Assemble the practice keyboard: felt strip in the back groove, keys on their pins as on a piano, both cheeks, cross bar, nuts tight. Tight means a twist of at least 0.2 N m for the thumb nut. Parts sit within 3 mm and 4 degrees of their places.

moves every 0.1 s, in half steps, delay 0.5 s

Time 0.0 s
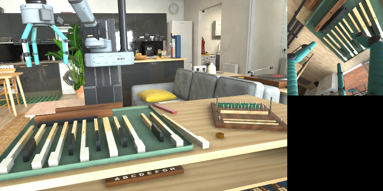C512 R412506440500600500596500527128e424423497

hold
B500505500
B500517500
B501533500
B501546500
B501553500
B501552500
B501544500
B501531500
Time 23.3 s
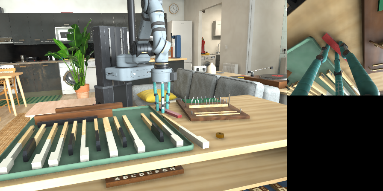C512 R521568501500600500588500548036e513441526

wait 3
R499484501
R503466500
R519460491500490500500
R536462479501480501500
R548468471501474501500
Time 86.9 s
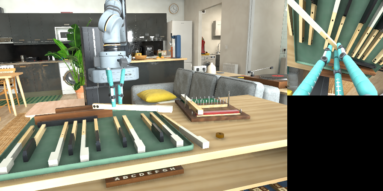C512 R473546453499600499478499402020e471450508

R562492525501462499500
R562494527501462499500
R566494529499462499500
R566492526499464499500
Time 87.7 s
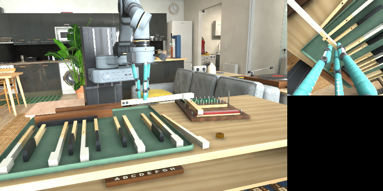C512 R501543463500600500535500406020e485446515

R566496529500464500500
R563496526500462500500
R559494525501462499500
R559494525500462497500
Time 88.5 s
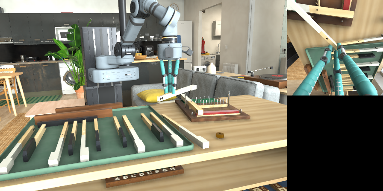C512 R529540474499600500581500442020e500447522

R553500519501462499500
R554498518500464497500
R554498518500466497500
R543504513500474500500
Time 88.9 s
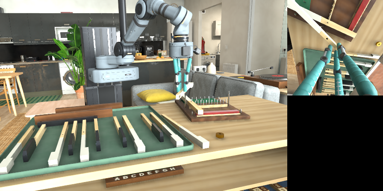C512 R543540480500600499596500471020e508450525

R528514505500486500500
R516526501
R508530500
R503530500
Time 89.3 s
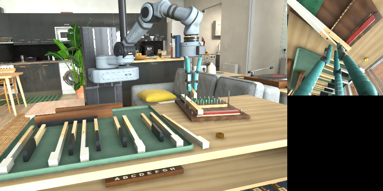C512 R555539484501600500600499499020e514454525

R501528499
R500522500
R500514500
R500506500
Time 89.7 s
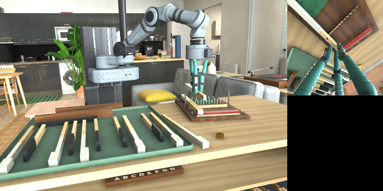C512 R560544485500600500600500505020e517458525

hold
hold
R497500500
R497502500
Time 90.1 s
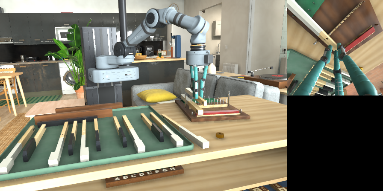C512 R560549485500600500600500505020e518460524

R500502500
R501502501
R500504500
hold
R499504499
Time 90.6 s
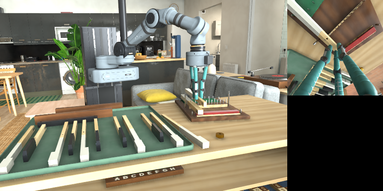C512 R560550485501600500600500505020e518460524

R500504500
R500504500
R501504501
R500504500
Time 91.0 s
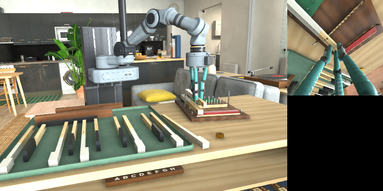C512 R560551485500600500600500505020e518460524

R500504500
hold
R499502501
hold
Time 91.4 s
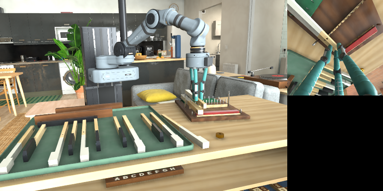C512 R560552485500600500600500505020e518461524

hold
hold
R500500500499500501500
R500502500
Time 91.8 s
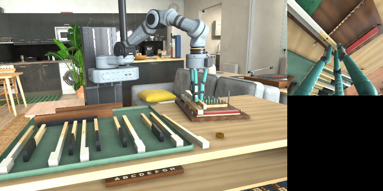C512 R560552485501600500600500505020e519461524

R500504503497500500500
R499506501494500500500
R499506501494500500500
R500506500
R500504500
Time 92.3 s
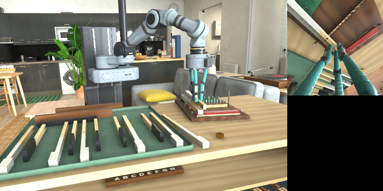C512 R560553485500600499600500505020e519461524

R500504500
R500504500
R500504500
hold
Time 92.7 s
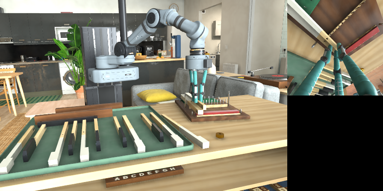C512 R560554485500600496600500505020e519460526

R500502500
R501502499
R501504499
hold
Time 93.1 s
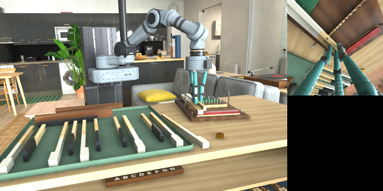C512 R560555485500600496600500505020e519460525

R500500500499500499500
hold
hold
hold
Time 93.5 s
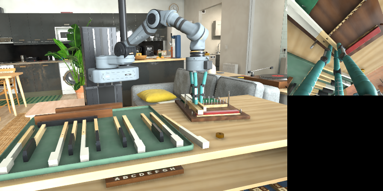C512 R560556485500600496600500505020e520461525

R500500500500500500515
R500500500500500500511
hold
hold
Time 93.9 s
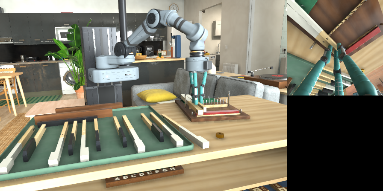C512 R560556485500600495600500505020e519460526

hold
hold
R500496500
R500490500
R499484499500502500500
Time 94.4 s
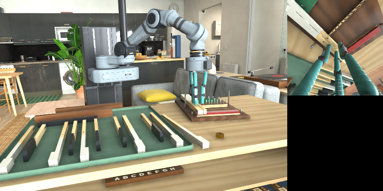C512 R560556485500600495600500505031e519460526

R493480496500506500500
R474482490503518500500
R456486483503532500500
R448486479503538500500
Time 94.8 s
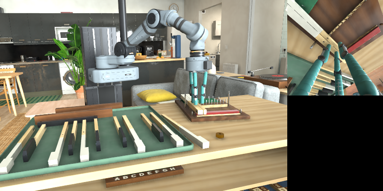C512 R560555485500600496600500505031e519460526

R447484484506538500500
R446486485506538500500
R447488484503538500500
R440494480501538501500
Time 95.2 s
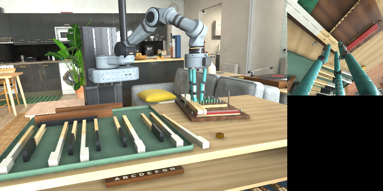C512 R556551483500600496600500495031e516457525

R431502477501536501500e469490493
R431504474500536500500
R435502475500538500500
R435502473500538500500
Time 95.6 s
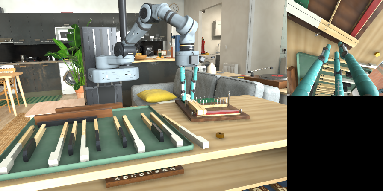C512 R544548480500600499594500467031e509452523

R431504471500538503500
R431504471500538503500
R434502471500536500500
R435502473500538500500
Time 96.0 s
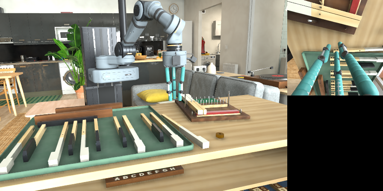C512 R530548475500600500581500441031e501450521

R437504474500538500500
R435504475499536501500
R434502474499536501500
R433502473501538501500
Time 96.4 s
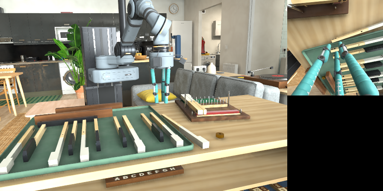C512 R515549469500600500561500420031e493449517

R433502473501538501500
R434502471500538500500
R433502476500538500500
R434502477500536500500
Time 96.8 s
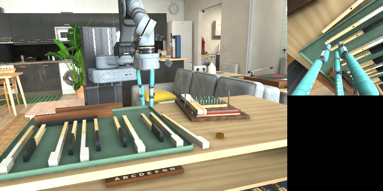C512 R502550464500600500539500408031e488449514

R435502475499536501500
R437504477499538501500
R436506478500538500500
R433504476500536500500
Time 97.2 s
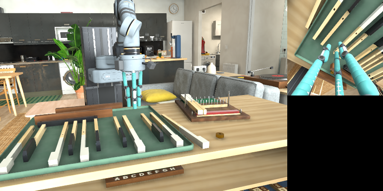C512 R486550458500600500507500400031e477450509

R431500474500538500500
R431498471499538501500
R433500473499538501500
R434502474500536500500
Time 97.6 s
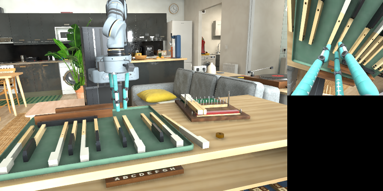C512 R471551453500600500478500402031e469452505

R431502474500538500500
R430504473500538500500
R428506471500536500500
R422506466499536501500
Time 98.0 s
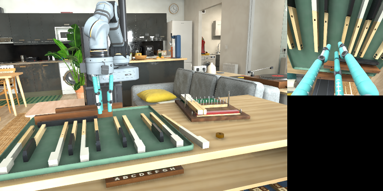C512 R456551447500600500451500413031e460455501

R416506461499536501500
R418506459499536499500
R418508459499536499500
R415508459499538501500
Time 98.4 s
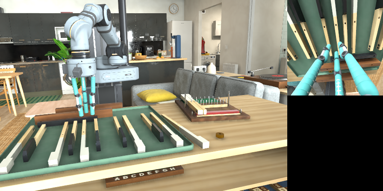C512 R443551443500600501431501428031e452458497

R418506459499536501500
R438510470497526500500
R463516482499514499500
R487514491
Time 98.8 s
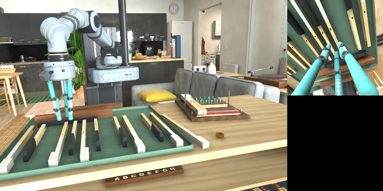C512 R425553435500600501414501449031e439466490

R496510493
hold
hold
hold
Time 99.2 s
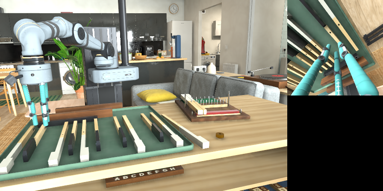C512 R407555427500600501403500474031e423481483

hold
R500504500499502501500
R500510500
R501512501
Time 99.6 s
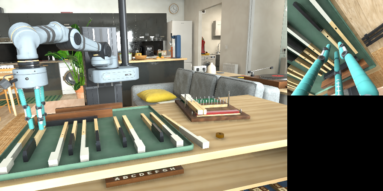C512 R406557426500600501403501475031e422482482

R500516500
R500516500
R500514500
R500512500
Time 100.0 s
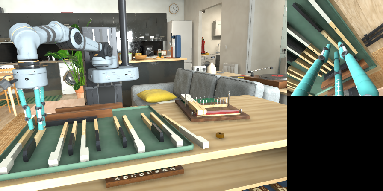C512 R406558426500600500403500476031e423482483

R500512500
R499510499
hold
R500502500
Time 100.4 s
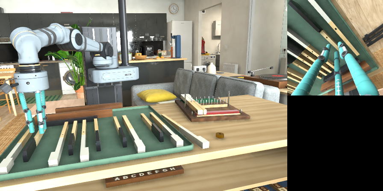C512 R406561426500600500403500476031e423483482

hold
R500500500
hold
R500500500500500500482
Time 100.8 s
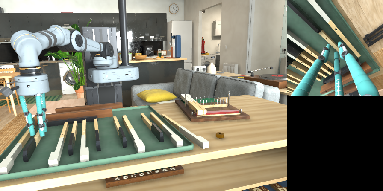C512 R406563426500600500403500476031e423484482

hold
hold
hold
hold
hold
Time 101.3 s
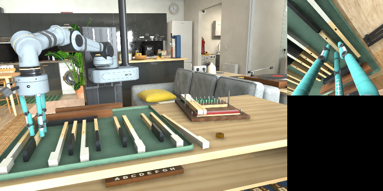C512 R406563426500600500403500476031e423484482

hold
R500500500500500500490
hold
hold
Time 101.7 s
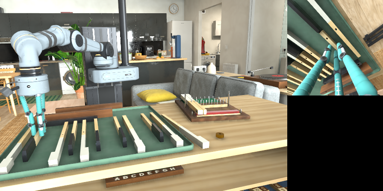C512 R406563426500600500403500476021e423484482

hold
hold
R500488500
R500476500
R500466500
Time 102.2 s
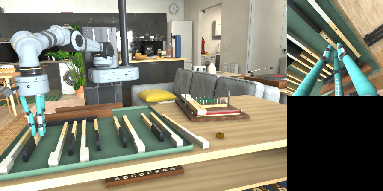C512 R406563426500600500403500476020e423484482

R506460500500498500500
R530464512500486500500
R556474528500474500500
R573480536501468501500
R574482538501464501500
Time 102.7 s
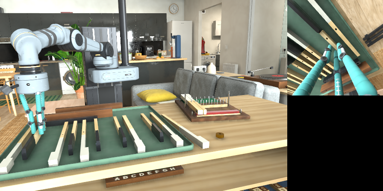C512 R406560426500600500403500476020e423482483

R571482538501464501500
R574480538503464500500
R578478537503464500500
R575478537503464500500
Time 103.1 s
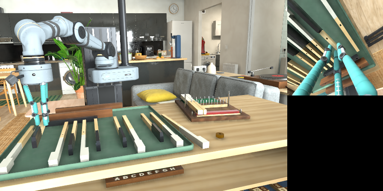C512 R415553429500600499407500463020e433471487

R573480536501462499500
R572484534501462499500
R569488531501464501500
R567492527501464501500
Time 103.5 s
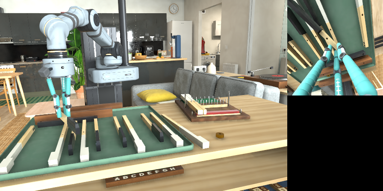C512 R431549437500600499421499439020e446460494

R566494523501464499500
R564496522501464499500e540492521
R563496523500464500500
R566496526500464500500
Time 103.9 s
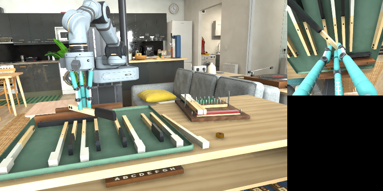C512 R447545445500600500441500419020e456452501

R566496526500462500500
R565496527501464499500
R566496526501464499500
R567496524500464500500
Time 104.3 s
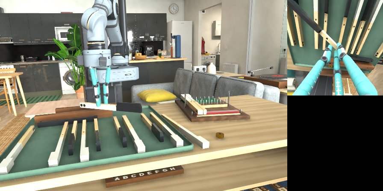C512 R462544449500600500466500406020e465450506

R567494522500464500500
R564494522500464500500
R564496522501464499500
R567496524501462499500
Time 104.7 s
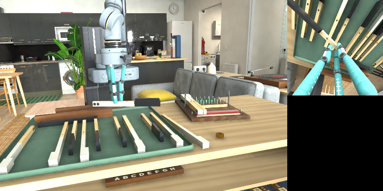C512 R474543454500600500490500400020e472447509

R566496526500462500500
R566496526500464500500
R565496527500464500500
R562496527501464499500
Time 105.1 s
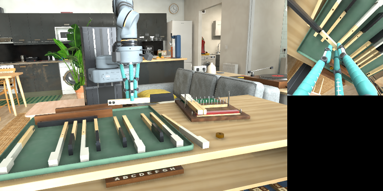C512 R489542459500600500518500402020e479446513

R563492526501464499500
R563490523499464499500
R564494522499464499500
R566496523500462500500
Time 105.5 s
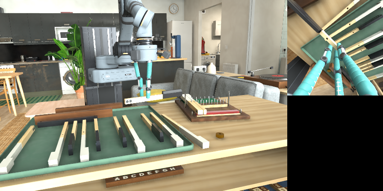C512 R505541465500600500548500412020e489445517

R566496523500462500500
R565498525501464499500
R565498525501464499500
R565498525501464499500
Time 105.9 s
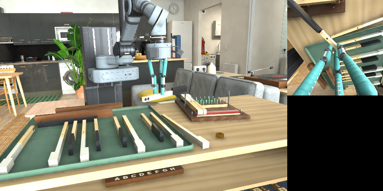C512 R519540470500600500571500429020e496446521

R566498523499464499500
R563498520499464499500
R564498522501464499500
R566500523501464499500
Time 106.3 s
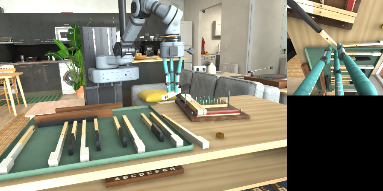C512 R532539475500600500586500449020e501448522

R566502523499464499500
R562502522499466499500
R542510514501478499500
R520520502
